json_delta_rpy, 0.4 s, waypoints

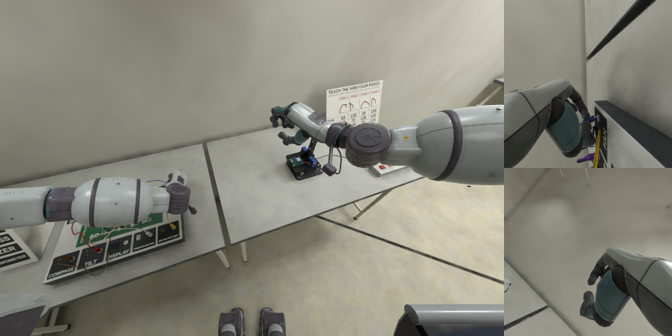R 574 -82 394, 51 49 -71, 50 50 71, 6, tips 24 39 133, 26 77 135, 9 54 93. L 578 402 67, 19 78 -59, -98 20 -6, 0, tips 23 -44 133, 28 -69 135, 9 -56 78. Base. Head 0 51. Camera 133 0 741, 63 0 -78, 0 -100 0

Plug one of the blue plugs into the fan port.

{"right": {"position": {"x": 0.1, "y": 0.1, "z": -0.1}, "thumb": {"thumb_x": -0.1, "thumb_y": 0.1, "thumb_z": 0.0}, "index": {"index_x": 0.0, "index_y": -0.1, "index_z": 0.0}, "middle": {"middle_x": 0.0, "middle_y": -0.2, "middle_z": -0.2}}, "left": {"position": {"x": -0.2, "y": -2.9, "z": 0.1}, "thumb": {"thumb_x": 2.5, "thumb_y": -9.4, "thumb_z": -4.0}, "index": {"index_x": 0.9, "index_y": 8.8, "index_z": -4.5}, "middle": {"middle_x": 0.0, "middle_y": -0.1, "middle_z": 0.0}}, "base": {"forward": -0.1, "left": 0.2, "turn_left": 0.0}, "head": {"pan": -0.1, "tilt": -0.2}}
